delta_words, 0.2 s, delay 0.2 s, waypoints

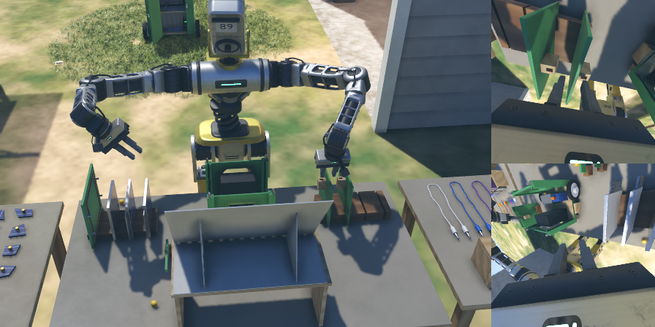R -361 1004 1379, 63 77 12, -75 64 -14, 24. L 287 1144 1446, -2 94 34, -100 1 -9, 30. Base. Camera 1334, 0 61 80, 100 0 0

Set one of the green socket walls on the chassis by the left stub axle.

R up 1 L down 9 away 1 tipaway 0 B499500500
